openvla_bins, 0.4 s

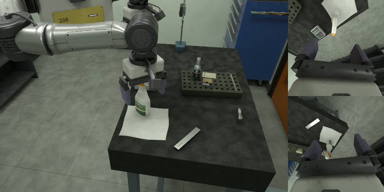R -1 -10 629, 1 79 62, -90 28 -34, 94. L -20 -225 837, 2 79 62, -81 37 -45, 94. Base. Camera 722, -1 -79 -62

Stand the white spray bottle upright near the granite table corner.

128 133 132 128 128 128 255 128 133 132 128 128 128 255 128 128 128
